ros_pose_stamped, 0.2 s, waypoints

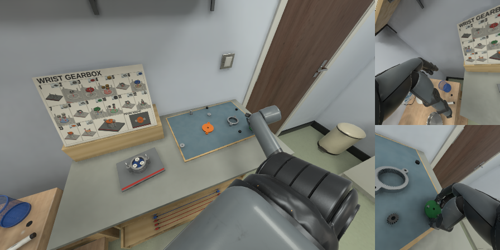R 284 -716 30, -1 -3 -100, 37 -93 3, 40, tips 17 18 123, 26 77 125, 6 71 124, -13 40 62. L 480 218 432, 0 0 -100, -92 -40 0, 96, tips 17 13 122, 29 -106 123, 6 -107 125, -18 -107 121. Base. Head -38 45. Camera 114 -51 602, 55 -44 -71, -62 -78 0
right_pose: {position: {x: 0.2843, y: -0.7157, z: 0.0297}, orientation: {x: 0.982, y: 0.189, z: -0.006, w: 0.014}}
right_gripper: {position: 0.0396}
right_thumb: {thumb_x: 0.0167, thumb_y: 0.0179, thumb_z: 0.1233}
right_index: {index_x: 0.0263, index_y: 0.0775, index_z: 0.1248}
right_middle: {middle_x: 0.0056, middle_y: 0.0705, middle_z: 0.1237}
right_ring: {ring_x: -0.0132, ring_y: 0.0403, ring_z: 0.0625}
left_pose: {position: {x: 0.4797, y: 0.2178, z: 0.4320}, orientation: {x: 0.835, y: -0.550, z: -0.001, w: 0.001}}
left_gripper: {position: 0.0960}
left_thumb: {thumb_x: 0.0169, thumb_y: 0.0126, thumb_z: 0.1220}
left_index: {index_x: 0.0291, index_y: -0.1060, index_z: 0.1235}
left_middle: {middle_x: 0.0056, middle_y: -0.1069, middle_z: 0.1246}
left_ring: {ring_x: -0.0180, ring_y: -0.1070, ring_z: 0.1210}
base: {forward: 0.0000, left: 0.0000, turn_left: 0.000}
head: {pan: -0.671, tilt: 0.786}

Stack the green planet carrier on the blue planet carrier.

right_pose: {position: {x: 0.2844, y: -0.7157, z: 0.0296}, orientation: {x: 0.982, y: 0.189, z: -0.006, w: 0.014}}
right_gripper: {position: 0.0243}
right_thumb: {thumb_x: 0.0187, thumb_y: 0.0359, thumb_z: 0.1193}
right_index: {index_x: 0.0253, index_y: 0.0645, index_z: 0.1222}
right_middle: {middle_x: 0.0056, middle_y: 0.0636, middle_z: 0.1212}
right_ring: {ring_x: -0.0132, ring_y: 0.0403, ring_z: 0.0595}
left_pose: {position: {x: 0.4798, y: 0.2179, z: 0.4319}, orientation: {x: 0.835, y: -0.551, z: -0.001, w: 0.001}}
